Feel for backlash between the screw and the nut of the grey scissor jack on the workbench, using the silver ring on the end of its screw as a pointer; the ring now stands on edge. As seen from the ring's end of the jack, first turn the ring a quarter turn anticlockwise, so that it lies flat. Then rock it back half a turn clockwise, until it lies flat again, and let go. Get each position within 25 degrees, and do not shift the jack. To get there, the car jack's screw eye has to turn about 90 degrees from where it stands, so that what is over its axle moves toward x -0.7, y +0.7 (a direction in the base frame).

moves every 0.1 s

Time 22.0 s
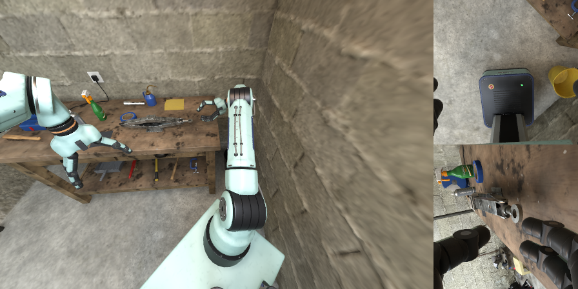C548 R471654458408539494540590484037t500470676i515529678m485529678e520584386 L392615330500600500566500576152t500592677i515409678m485409678e411532244

R506477500t500496500i500504500m500504500
R505477501t500499500i500502500m500501500
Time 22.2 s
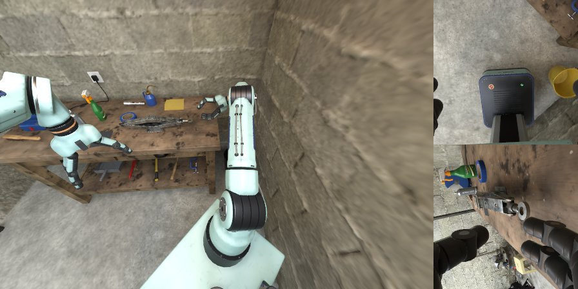C548 R473649458408539494540590484040t500468677i515530678m485530678e521582385 L392615330500600500566500576152t500592677i515409678m485409678e411532244

R504478501t500495500i500505500m500505500
R504479500t500499500i500501500m500501500
